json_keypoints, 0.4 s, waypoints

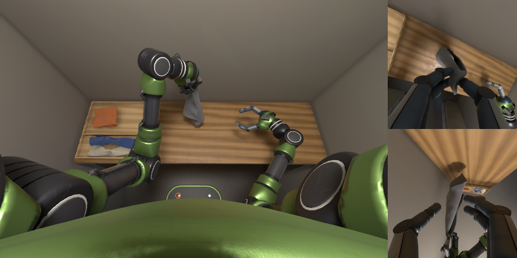R 474 -229 201, 36 84 -41, -92 25 -30, 42, tips 0 -30 145, 12 29 146, -12 29 147. L 518 12 366, 23 -13 -96, 28 -94 19, 0, tips 0 8 146, 12 -5 148, -12 -4 147. Base. Head 0 66. Camera 93 -1 918, 41 0 -91, 0 -100 0
{"right": {"points": [431.4, -329.3, 249.9, 502.9, -236.1, 210.1, 445.6, -220.9, 191.4], "thumb": [0.0, -30.1, 145.2], "index": [11.5, 29.5, 146.3], "middle": [-11.5, 28.8, 146.9]}, "left": {"points": [491.0, 27.6, 482.3, 521.3, 2.8, 368.4, 515.6, 21.6, 364.6], "thumb": [0.0, 7.9, 145.7], "index": [11.5, -5.1, 147.5], "middle": [-11.5, -4.5, 146.6]}, "base": [0.0, 0.0, 0.000], "head": [0.001, 1.150]}

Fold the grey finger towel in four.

{"right": {"points": [431.5, -329.4, 249.8, 502.8, -236.2, 210.0, 445.8, -221.1, 191.4], "thumb": [0.0, -30.5, 145.5], "index": [11.5, 29.9, 146.3], "middle": [-11.5, 29.1, 146.6]}, "left": {"points": [511.9, 33.3, 482.7, 520.6, 1.3, 367.0, 514.0, 19.8, 363.1], "thumb": [0.0, -21.7, 127.4], "index": [11.5, 19.4, 133.4], "middle": [-11.5, 17.5, 134.3]}, "base": [0.0, -0.1, 0.000], "head": [0.002, 1.149]}
